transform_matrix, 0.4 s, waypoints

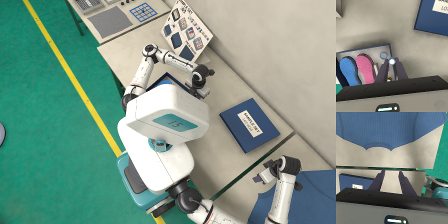R 420 -328 189, 0 0 -100, -100 3 -1, 50. L 390 185 161, 1 -1 -100, 26 -97 1, 24. Base. Camera -50 -234 1214, 23 37 -90, 86 -51 1
right matrix: -0.034 -0.999 0.005 0.420 -0.999 0.034 -0.002 -0.328 0.002 -0.005 -1.000 0.189; gripper: 0.050
left matrix: 0.967 0.255 0.006 0.390 0.255 -0.967 -0.007 0.185 0.004 0.009 -1.000 0.161; gripper: 0.024
base: 0.000 0.000 0.000

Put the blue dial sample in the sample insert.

right matrix: -0.035 -0.999 0.005 0.420 -0.999 0.035 -0.002 -0.328 0.002 -0.005 -1.000 0.189
left matrix: 0.963 0.269 0.003 0.386 0.269 -0.963 0.000 0.218 0.003 0.001 -1.000 0.151; gripper: 0.000
